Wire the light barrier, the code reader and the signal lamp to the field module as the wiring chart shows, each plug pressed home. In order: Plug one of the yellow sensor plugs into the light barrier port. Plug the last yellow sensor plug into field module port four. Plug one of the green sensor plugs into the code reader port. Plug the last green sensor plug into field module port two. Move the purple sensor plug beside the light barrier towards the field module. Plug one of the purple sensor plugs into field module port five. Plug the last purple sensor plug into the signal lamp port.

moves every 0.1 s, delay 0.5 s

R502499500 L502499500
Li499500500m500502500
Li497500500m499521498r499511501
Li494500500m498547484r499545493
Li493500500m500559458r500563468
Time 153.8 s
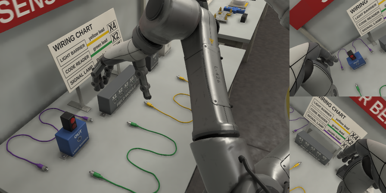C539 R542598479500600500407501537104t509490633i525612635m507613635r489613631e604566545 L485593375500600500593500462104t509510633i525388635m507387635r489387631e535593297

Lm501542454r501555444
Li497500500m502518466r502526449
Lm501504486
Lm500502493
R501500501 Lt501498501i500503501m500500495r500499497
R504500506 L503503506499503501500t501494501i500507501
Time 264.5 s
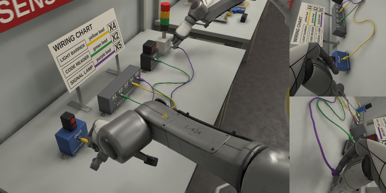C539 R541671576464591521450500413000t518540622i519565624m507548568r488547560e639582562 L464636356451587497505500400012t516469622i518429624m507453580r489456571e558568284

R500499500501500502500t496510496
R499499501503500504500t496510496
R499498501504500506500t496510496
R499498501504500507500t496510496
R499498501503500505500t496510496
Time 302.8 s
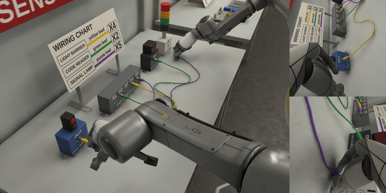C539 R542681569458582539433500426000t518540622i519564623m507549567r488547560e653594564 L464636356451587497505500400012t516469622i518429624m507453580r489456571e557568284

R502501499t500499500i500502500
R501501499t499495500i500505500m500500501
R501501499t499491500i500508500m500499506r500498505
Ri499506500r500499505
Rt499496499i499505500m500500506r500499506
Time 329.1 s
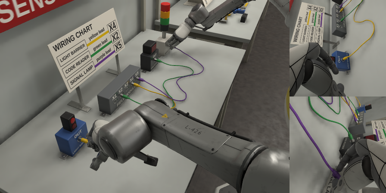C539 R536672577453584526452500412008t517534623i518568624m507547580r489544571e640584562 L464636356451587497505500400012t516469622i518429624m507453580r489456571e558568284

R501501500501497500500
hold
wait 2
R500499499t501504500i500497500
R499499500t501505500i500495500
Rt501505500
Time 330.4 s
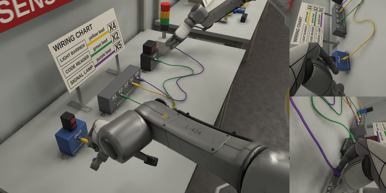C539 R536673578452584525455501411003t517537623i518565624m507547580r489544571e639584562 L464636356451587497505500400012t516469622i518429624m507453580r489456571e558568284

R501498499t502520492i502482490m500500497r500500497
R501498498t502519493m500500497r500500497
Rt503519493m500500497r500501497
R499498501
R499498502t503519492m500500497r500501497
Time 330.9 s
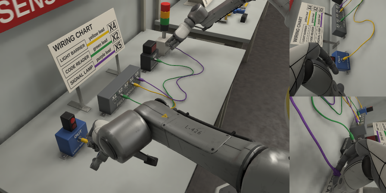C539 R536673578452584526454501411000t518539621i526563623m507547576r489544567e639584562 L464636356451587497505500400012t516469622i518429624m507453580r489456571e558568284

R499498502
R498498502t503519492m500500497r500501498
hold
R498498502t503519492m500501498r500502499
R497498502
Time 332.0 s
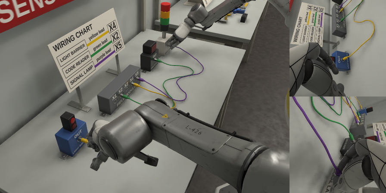C539 R536672578452584525455501411000t518539621i519562622m507548568r489547560e638585562 L464636356450587497505500400012t516469622i518429624m507453580r489456571e557568284

R494498504
R494498504
R493497504t501519493i503483491
R500499500500500500500t502519493
R501499499t502519493
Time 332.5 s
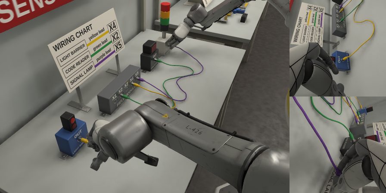C539 R535673578452584525455501411000t518539621i519562622m507548568r489547560e637585562 L464636356450587497505500400012t516469622i518429624m507453580r489456571e557568284

R500499499500500500500t502519493
Rt502519493
Rt502518493
Rt502518493
Rt502518493
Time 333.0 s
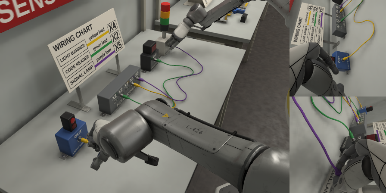C539 R535673579452584525455501411000t518540621i523562623m507549568r489547560e637585562 L464636356450587497505500400012t516469622i518429624m507453580r489456571e557568284

R501498498t502518493
R502498497t503518493
R503498497
hold
hold
Rt502514495i498486492
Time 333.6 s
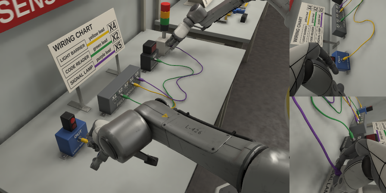C539 R535673579452584525455501411000t518540621i524562623m507549568r489547560e637585562 L464636356450587497505500400012t516469622i518429624m507453580r489456571e558568284

Rt501505499i499495498
R501498498t500499500i501500500
R501498499i503500500
Rt500500499i501500499
Rt500500499i501501499
Rt500498499i501503499m500500501
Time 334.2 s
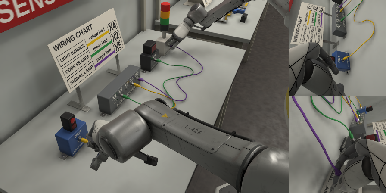C539 R535673579452584525455501411000t518540621i523562623m507549568r489547560e638585562 L464636356451587497505499400012t516469622i518429624m507453580r489456571e558568284

R502498499t499494500i499506500m500499504r500498504
R504492498t499493500i496506500m500498507r500499505
R506485497t499496501i496504501m500498508r500499506
R510476495i496501501m500500507r500499506
R516470492i497500500m500500505r500499505e522486499
R523466487r500498504e531485498
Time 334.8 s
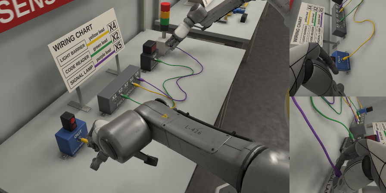C539 R535672578452584525455501411004t517537621i524565623m507549568r489547560e638585562 L464636356451587497505500400012t516469622i518429624m507453580r489456571e558568284

R529466484e537487497
R531469484499500500500
R529473485m500500501r500500501
R525478486499500500500
R521481488
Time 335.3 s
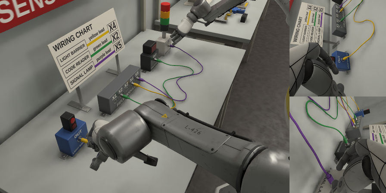C539 R540663576452584526455501411012t516531622i519571624m507547578r489545569e645579562 L464636356451587497505500400012t516469622i518429624m507453580r489456571e558568284

R517485491
R513489494
R507494497
hold
hold
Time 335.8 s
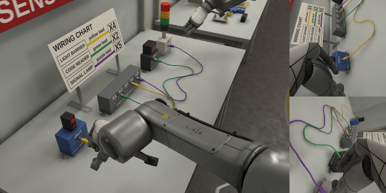C539 R555648568451583526454501411012t516531622i518571623m507547580r489543571e666573559 L464636356450587497505500400012t516469622i518429624m507453580r489456571e558568284

hold
R501499499
hold
hold
hold
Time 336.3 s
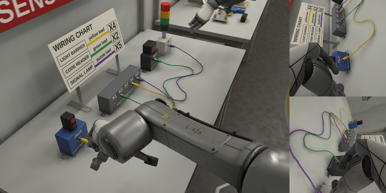C539 R560643566451584526454500411012t516531622i518571623m507547580r489544571e673572558 L464636356450587497505500400012t516469622i518429624m507453580r489456571e557568284

hold
hold
hold
hold
hold
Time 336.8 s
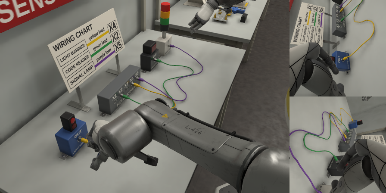C539 R560643566451584525454500411012t516531622i518571623m507547580r489544571e673572558 L464636356450587497505500400012t516469622i518429624m507453580r489456571e557568284

hold
hold
hold
hold
hold
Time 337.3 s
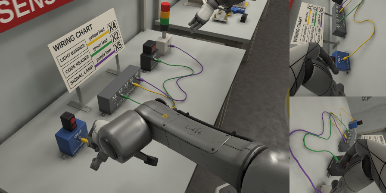C539 R560643566451584525454500411012t516531622i518571623m507547580r489544571e673572558 L464636356451587497505500400012t516469622i518429624m507453580r489456571e557568284

done
